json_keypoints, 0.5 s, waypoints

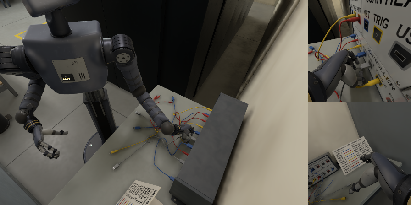R 315 -116 242, 22 86 -46, 97 -14 20, 96, tips 15 -12 123, 21 106 124, 4 106 125, -13 107 122, -28 104 102. L 331 559 52, 38 39 -84, 70 -71 -1, 15, tips 18 -26 106, 17 -68 107, 6 -43 74, -10 -41 66, -22 -39 60. Base. Camera 749 209 979, -62 16 -77, 22 98 3
{"right": {"points": [288.5, -219.2, 297.0, 258.3, -107.8, 230.4, 370.9, -124.0, 253.3], "thumb": [15.0, -12.1, 123.0], "index": [21.1, 105.7, 124.2], "middle": [4.0, 106.4, 125.3], "ring": [-12.5, 106.8, 121.6], "little": [-28.2, 104.4, 102.2]}, "left": {"points": [285.3, 513.2, 152.5, 343.5, 547.2, 51.7, 319.4, 571.8, 51.9], "thumb": [17.6, -26.0, 106.0], "index": [17.2, -67.6, 107.4], "middle": [6.3, -43.4, 73.7], "ring": [-9.8, -40.6, 66.1], "little": [-21.5, -39.3, 59.7]}, "base": [0.0, 0.0, 0.000]}

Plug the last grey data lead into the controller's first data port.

{"right": {"points": [288.7, -219.0, 296.9, 258.5, -107.6, 230.3, 371.1, -123.8, 253.2], "thumb": [14.9, -12.0, 123.1], "index": [21.1, 105.6, 124.3], "middle": [3.9, 106.3, 125.3], "ring": [-12.6, 106.7, 121.6], "little": [-28.2, 104.3, 102.2]}, "left": {"points": [287.7, 514.2, 152.2, 343.3, 550.8, 51.4, 324.3, 570.2, 51.6], "thumb": [17.6, -30.5, 106.0], "index": [18.2, -63.1, 107.4], "middle": [6.3, -43.4, 73.9], "ring": [-9.8, -40.6, 66.2], "little": [-21.3, -39.4, 59.8]}}
